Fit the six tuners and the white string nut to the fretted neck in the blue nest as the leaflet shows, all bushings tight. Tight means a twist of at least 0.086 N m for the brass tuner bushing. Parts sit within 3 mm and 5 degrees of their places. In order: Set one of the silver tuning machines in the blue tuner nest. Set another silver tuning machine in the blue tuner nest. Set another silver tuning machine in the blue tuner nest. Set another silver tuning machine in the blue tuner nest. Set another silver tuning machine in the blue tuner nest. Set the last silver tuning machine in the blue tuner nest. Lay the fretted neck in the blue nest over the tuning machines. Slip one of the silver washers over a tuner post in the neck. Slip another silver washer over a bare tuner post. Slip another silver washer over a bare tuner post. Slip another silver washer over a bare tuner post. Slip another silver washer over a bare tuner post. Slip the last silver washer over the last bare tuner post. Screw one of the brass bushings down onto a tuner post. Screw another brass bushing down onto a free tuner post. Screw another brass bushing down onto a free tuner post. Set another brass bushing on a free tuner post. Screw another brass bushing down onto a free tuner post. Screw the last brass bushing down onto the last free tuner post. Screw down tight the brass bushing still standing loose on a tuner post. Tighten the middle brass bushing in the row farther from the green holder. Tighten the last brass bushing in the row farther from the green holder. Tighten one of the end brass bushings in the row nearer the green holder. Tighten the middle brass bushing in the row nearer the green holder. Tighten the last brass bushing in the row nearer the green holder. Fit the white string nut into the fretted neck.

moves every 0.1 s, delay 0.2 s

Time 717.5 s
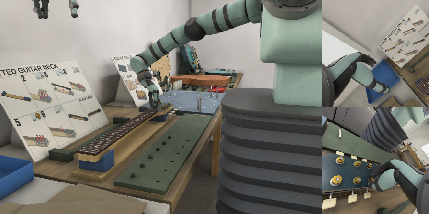C514 R492569534501600500552499414007t513529604i520549605m505548605e535488529 L443486409501600500594499467070t512502605i518420605m503419605e493457332

hold
Rt500509497
hold
R502498499500502500500
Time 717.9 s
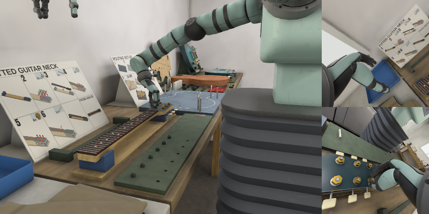C514 R492569534501600500552499414007t513529604i520549605m505548605e535488529 L443486408501600500594499467070t512502605i518420605m503419605e493457332

R502498499500512500500
R502498499500524500500
R502498499500537501500e522482529
R502498500500546501500
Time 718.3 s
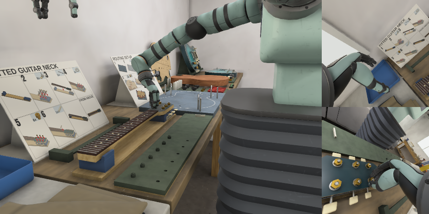C514 R492569533501600500535499406005t512530603i520548605m505547604e538486534 L443486408501600500594499467070t512502605i518420605m503419605e493457332

R502497500500550500500t502507498
R502498499499551500500
R502498499499551501500
R502498499500551501500
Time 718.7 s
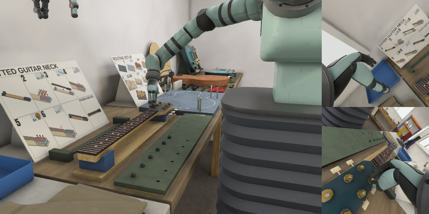C514 R491569534501600500462500407001t511533603i520546604m505545603e552477548 L443486409501600500594499467070t512502605i518420605m503419605e493457332

R502498498500551501500m500498500
R501498498499551501500
R500497498499551501500t503506498
R501498498500551500500m500498499
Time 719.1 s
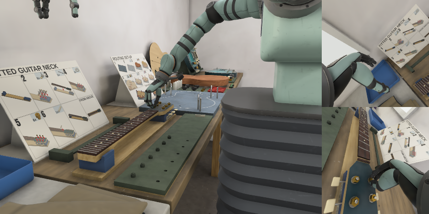C514 R491569534500600499408499462000t510533603i520546604m505545604e559468552 L443486409501600500594499467070t512502605i518420605m503419605e493457332

R501498498501551500500e485497491
R501498498501551499500t504507498m499497498e488507493
R501499499500550499500e484511490
R501499498500550499500e482516488
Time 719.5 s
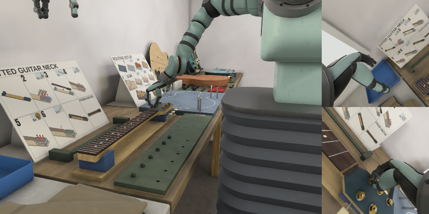C514 R491569534499600499408499539000t510533603i520547604m505545604e553466549 L443486409501600500594499467070t512502605i518420605m503419605e493457332

R500499498501551499500t503505499i499496499m500499500e478516484
R500501498501549499500i499497499e474513479
R500501498501538499500e478508481
R500501499501526500500e484506485
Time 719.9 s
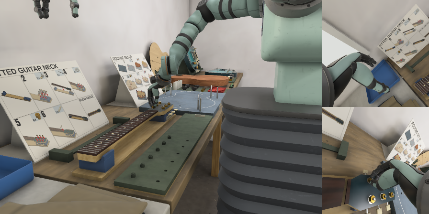C514 R492568534499600499460500592000t511535602i520547604m505543603e545471543 L443486408501600500594499467070t512502605i518420605m503419605e493457332

R500501500500522500500e487505487
R500502498500521499500e481498481
R502504497500521499500e462475455
R501502500500525500500e457470441
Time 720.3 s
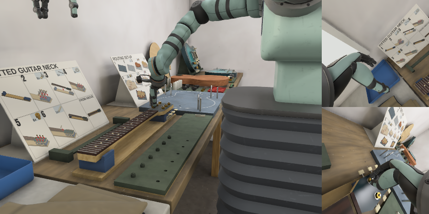C514 R492568534500600500497500600000t511536602i520548605m505544603e538471536 L443486408501600500594499467070t512502605i518420605m503419605e493457332

R498499503501524500500e472486454
R497499501501513500500i499494499e489498479
Re496503493
Rt503502499
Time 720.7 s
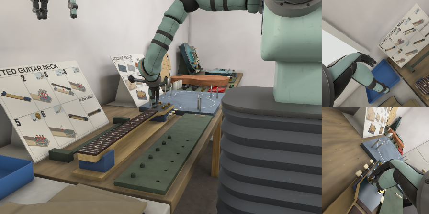C514 R492569534500600500527500596000t510537602i520549605m505543603e526462519 L443487408501600500594499467070t512502605i518420605m503419605e493457332

R500499502500500500500t503502500m500499500
Rt503502500i499496499
R499500500t503501500i500497499m500501501
Rt502501500i500498499m500501500
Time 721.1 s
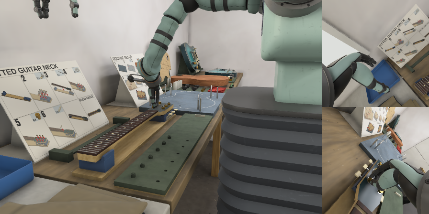C514 R492568534500600500528500596000t510536602i520547605m505542603e526462519 L443486408501600500594499467070t512502605i518420605m503419605e493457332

Rt501500500i500499500m500500499
Rt500499500i499500500
Rt500498500i499501500m500501500
Rt500497500i500502499m500503500
Rt500496501i500503500m500504501
Rt501490501i500508499m500511501
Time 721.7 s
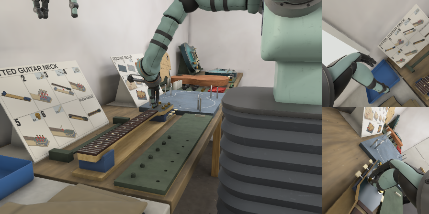C514 R492569534500600500528500596000t510535602i520549605m505544603e526463518 L443486408501600500594499467070t512502605i518420605m503419605e493457332

Rt503487502i500507500m501513502
Rt503487502m501514502
Rt502495501m501508501
R502499500500496500500m500501501
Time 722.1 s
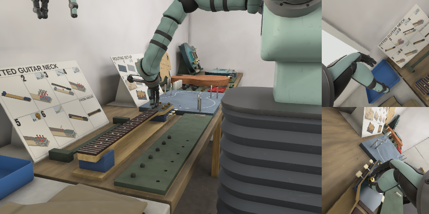C514 R492569534500600500527500596020t512523604i520556605m505556604e526463518 L443486408501600500594499467070t512502605i518420605m503419605e493457332

R502499500500485500500m500497500e507500513
R502498500500473500500e516504529
R502499501499461500500e527508542
R501499501499453501500e537513549
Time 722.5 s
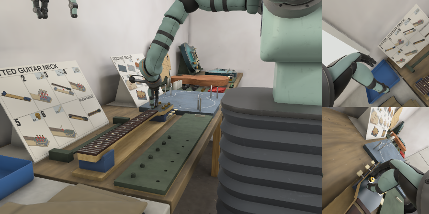C514 R492569534500600501505499600022t513522604i520556605m505557605e529463525 L443487408501600500594499467070t512502605i518420605m503419605e493457332

R501499501499450502500e544516548
R501498502500449502500
R501498501500449501500t500501500
R502500499500449501500t500505499i500498499m500498499
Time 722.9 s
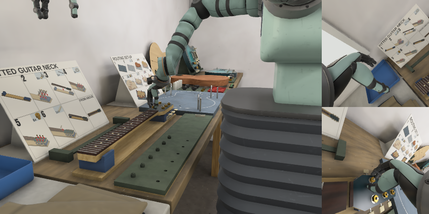C514 R491568534500600500436499577022t513522604i520556605m505556605e546467543 L443486409501600500594499467070t512502605i518420605m503419605e493456332

R501499499499449501500t500499500i500501500m500501500e522495515
R501499500499448500500t500499500i500501500e516496510
R501499500499448500500t500498501i500501501m500501501e515504509
R502498501499449500500
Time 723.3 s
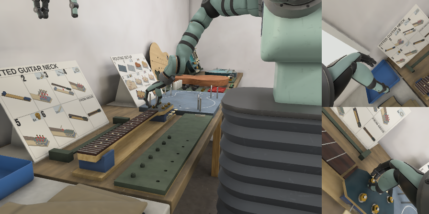C514 R491569533499600500400499509021t513523604i520556605m505556605e555465550 L443487408501600500594499467070t512502605i518420605m503419605e493457332

R503498502500449500500
R502499501500449500500
R501499500499449500500
R501499500499450500500
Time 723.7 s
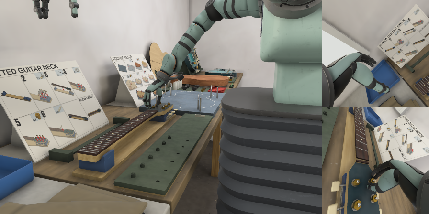C514 R491569533500600500424500436021t513522605i520557606m505556605e557470552 L443486409501600500594499467070t512502605i518420605m503419605e493457332

R501498500500450500500
R501498500500449499500
R501499499500449499500
R500498499500452500500
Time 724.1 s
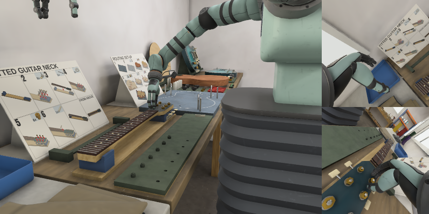C514 R492569534500600500491500400021t513523605i520557606m505556605e547479544 L443486409501600500594499467070t512502605i518420605m503419605e493457332

R500498498500461500500
R500498498501472499500
R501498498501486499500
R502498498500496500500
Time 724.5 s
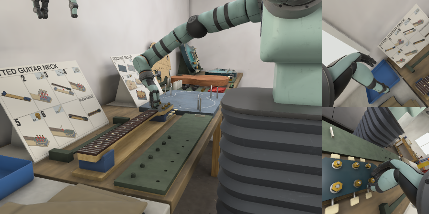C514 R492569534500600500548500413021t513523605i520557606m505556605e536488530 L443486408501600500594499467070t512502605i518420605m503419605e493457332

R502498499
Rt500505500i500495500m500496500
Rt500506500i500494500m500495500
Rt500506500i500494500m500495500
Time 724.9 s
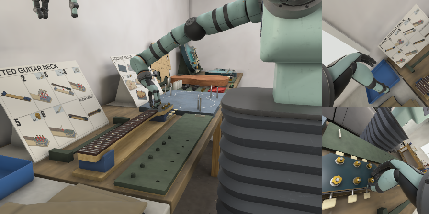C514 R492569534500600500552499414020t513523605i520556606m505556605e535488529 L443486408501600500594499467070t512502605i518420605m503419605e493457332

Rt500505500i500494500m500495500
Rt500503499i500498499m500499499
Rt500508497i499496498m500496498
Rt500508497i499496498
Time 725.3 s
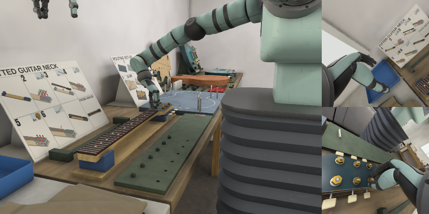C514 R492569534500600500552499414008t513529605i520549605m505550605e535488529 L443486408501600500594499467070t512502605i518420605m503419605e493457332

Rt500505499i500497500m500498500
Rt500505499i500497500m500498500
Rt501506498i500496499m500497499
Rt501507498
hold
Ri499497499
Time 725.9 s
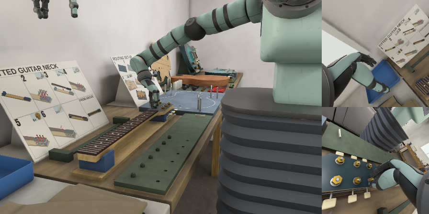C514 R492569534500600500552499414005t513530604i521548605m506548604e535488529 L443486408501600500594499467070t512502605i518420605m503419605e493457332

R502498499500503500500
R502498499500513500500
R503498499500526500500
R503498500500538500500
R502498500500546501500t501508498i499497499
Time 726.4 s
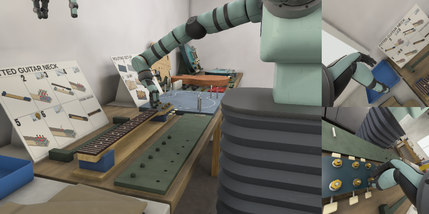C514 R492569533501600500532500405004t512531604i520547605m506547604e539485534 L443486408501600500594499467070t512502605i518420605m503419605e493457332

R502498499500549501500t501508497i499497499m500498499e533480531
R502498499499550501500t502508497
R502498499499550501500
R502498498499549500500t504507498m499497499
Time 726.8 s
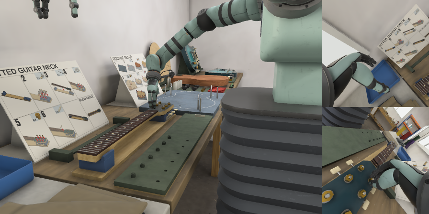C514 R491569534500600500461500408001t511533603i519546605m506547604e553476548 L443486409501600500594499467070t512502605i518420605m503419605e493457332

R501498498499549500500t503508498
R501498498500550501500
R501497498500550501500
R501498498500549500500t504506498m500499499
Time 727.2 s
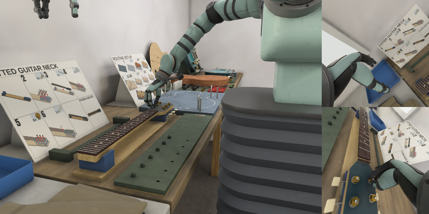C514 R491569534500600499408499460000t510533604i519546605m505546604e559468552 L443486409501600500594499467070t512502605i518420605m503419605e493457332

R500498498500549500500t504505498i500498499m500498499e485495491
R500500498501549500500t504504499m501499500e488507493
R501502498500549499500i500499500e483511490
R501503498500549499500t504505499i499498500m500498500e483517489
